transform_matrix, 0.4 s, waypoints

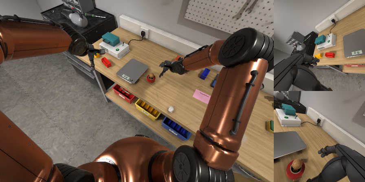R 577 -235 131, 13 42 -90, 96 -29 0, 77, tips 13 -6 104, 20 84 105, 5 84 105, -9 34 55. L 523 139 312, 0 0 -100, -100 0 0, 81, tips 13 10 103, 18 -89 104, 3 -89 105, -11 -90 102. Camera 51 -9 731, 54 -7 -84, -13 -99 0
right matrix: 0.260 0.957 0.129 0.577 0.858 -0.290 0.424 -0.235 0.444 0.000 -0.896 0.131; gripper: 0.077; thumb: 0.013 -0.006 0.104; index: 0.020 0.084 0.105; middle: 0.005 0.084 0.105; ring: -0.009 0.034 0.055
left matrix: 0.001 -1.000 0.002 0.523 -1.000 -0.001 0.001 0.139 -0.001 -0.002 -1.000 0.312; gripper: 0.081; thumb: 0.013 0.010 0.103; index: 0.018 -0.089 0.104; middle: 0.003 -0.089 0.105; ring: -0.011 -0.090 0.102

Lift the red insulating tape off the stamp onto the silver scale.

right matrix: 0.288 0.943 0.164 0.606 0.818 -0.331 0.470 -0.187 0.498 -0.002 -0.867 0.032
left matrix: 0.001 -1.000 0.002 0.522 -1.000 -0.001 0.000 0.139 0.000 -0.002 -1.000 0.312
